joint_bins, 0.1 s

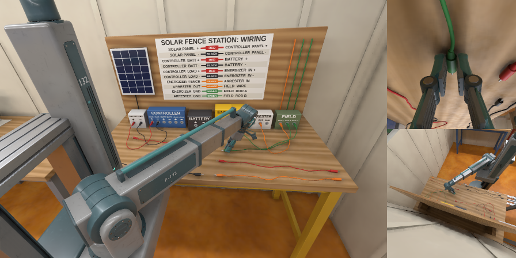R joints -52 88 118 118 16 -103 -132, 392 542 23, -37 -4 -93, 9 -100 0, 11. Torso joints 630. Base. Camera 335 -264 673, -13 83 -54, 99 12 -5

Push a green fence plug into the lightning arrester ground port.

130 132 129 129 131 128 142 0 128 128 128 128
